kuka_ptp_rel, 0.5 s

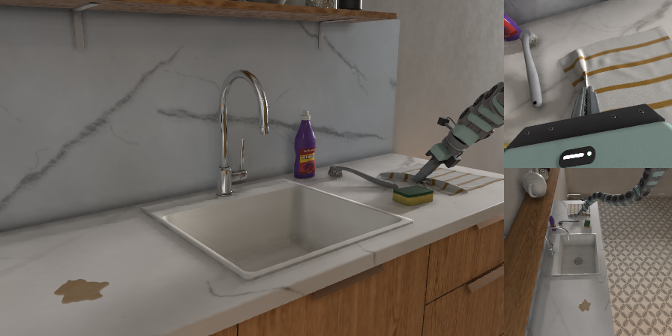R joints 78 7 -25 13 -12 -20 -62, 693 -290 195, 64 2 -77, 2 -100 0, 2. Torso joints 480. Base. Camera -115 950 569, 79 -57 -24, -58 -81 -1

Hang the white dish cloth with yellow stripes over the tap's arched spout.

PTP_REL {A1 -1.94, A2 -1.77, A3 -4.99, A4 4.51, A5 -7.24, A6 -3.94, A7 -2.42}
GRIP(0.0)
